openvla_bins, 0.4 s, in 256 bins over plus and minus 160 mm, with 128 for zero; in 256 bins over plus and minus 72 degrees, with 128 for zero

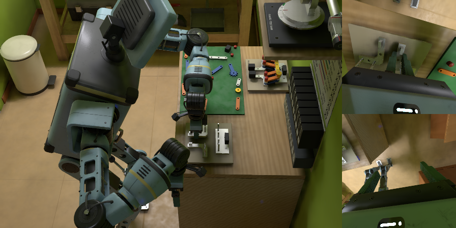R 23 252 1543, 5 64 76, -5 77 -64, 110. L 107 84 1917, 5 64 76, 5 -76 64, 15. Base. Camera 1563, -5 -64 -76

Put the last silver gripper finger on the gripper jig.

128 128 128 128 128 128 255 128 134 135 128 128 128 0 128 128 128
